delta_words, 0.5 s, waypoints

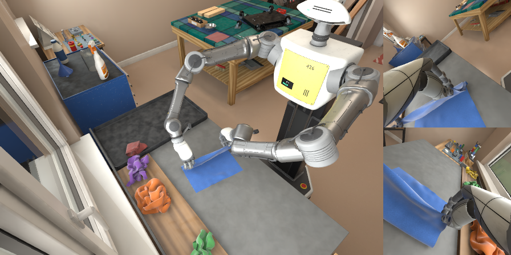R -81 965 674, -1 100 3, 48 3 -88, 0, tips 18 44 133, 25 59 135, 6 58 134, -11 54 131. L 135 941 782, -3 100 5, 48 5 -88, 0, tips 17 -41 135, 24 -54 136, 6 -53 136, -11 -52 131. Base. Camera 1061, -5 72 70, 100 7 0

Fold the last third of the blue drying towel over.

R up 16 away 1 open 1t501516493i498488495m500496498r500501500 L left 1 up 12 away 2 tipaway 0t503475490i497513494m499508495r500500500 B500500500
